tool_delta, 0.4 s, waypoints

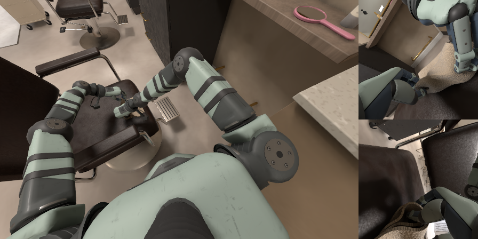R -319 599 311, -38 88 29, -84 -20 -50, 3, tips 15 25 106, 22 40 105, 4 42 106, -11 40 103. L -340 599 420, 10 99 7, -85 13 -51, 3, tips 14 -34 103, 19 -50 106, 3 -49 105, -10 -44 102. Camera 633, 0 90 43, 100 0 0

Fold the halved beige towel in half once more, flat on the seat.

R501512503500500500497t499527491i494490496m500493496r501498499 L499511500499500500497t501484493i498514494m501506497r500501500
